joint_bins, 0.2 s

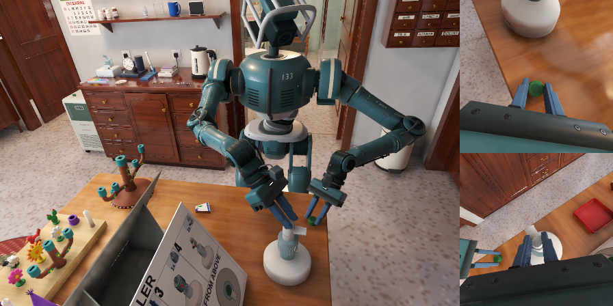R joints 80 -2 -63 46 -98 63 -27, 639 117 184, 26 62 -74, 92 -38 0, 20. L joints 37 60 -57 119 -132 51 22, 465 186 22, 51 -37 -78, -58 -81 0, 29. Torso joints 355. Base. Camera 1144 131 723, -80 -25 -55, -25 97 -7

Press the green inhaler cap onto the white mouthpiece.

128 128 128 127 128 128 127 81 139 132 136 139 139 144 133 1 128 128 128 128
